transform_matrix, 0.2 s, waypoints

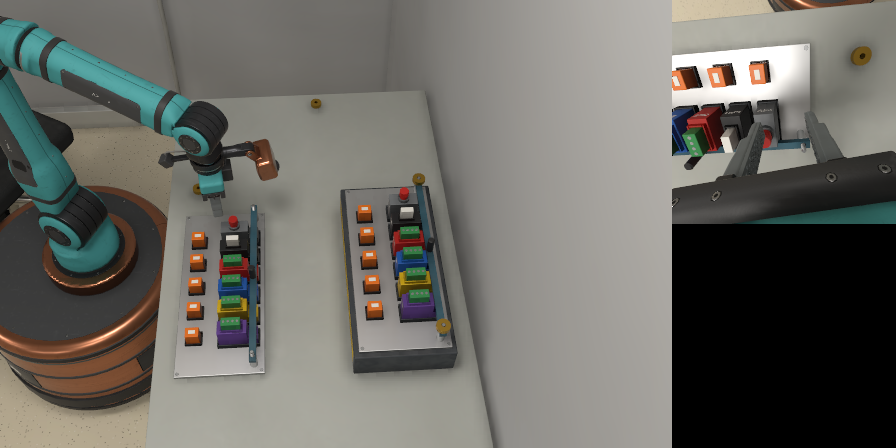R 461 -257 117, 0 -1 -100, -4 100 -1, 48. Camera 549 -1245 1338, 10 58 -81, 98 -17 0
matrix: -0.999 -0.038 -0.002 0.461 -0.038 0.999 -0.008 -0.257 0.002 -0.008 -1.000 0.117; gripper: 0.048

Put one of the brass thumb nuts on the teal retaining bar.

matrix: -0.996 -0.090 0.000 0.440 -0.090 0.996 0.002 -0.199 0.000 0.002 -1.000 0.087
